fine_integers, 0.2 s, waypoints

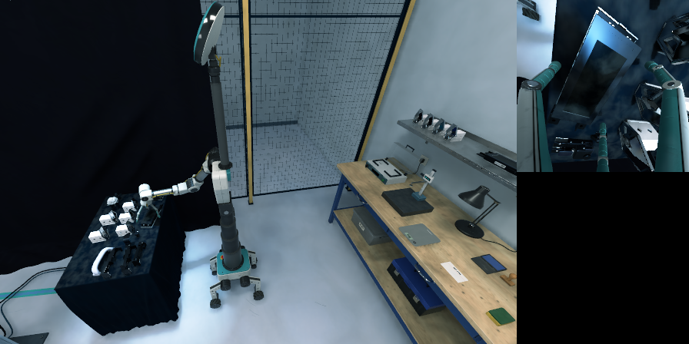R 678 -292 826, 21 -4 -98, 96 -19 21, 175, tips 0 -96 200, 83 48 200, -83 48 200. Base. Camera -38 1108 2209, -14 -79 -59, -98 17 0
67822,-29184,82603,22896,18892,2049,17490,0,-9621,19957,8323,4799,19961,-8323,4801,19961,0,0,0

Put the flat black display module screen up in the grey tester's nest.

67887,-29152,82469,22873,18883,2069,17490,0,-9617,19958,8321,4791,19963,-8321,4791,19963,-16,-53,1
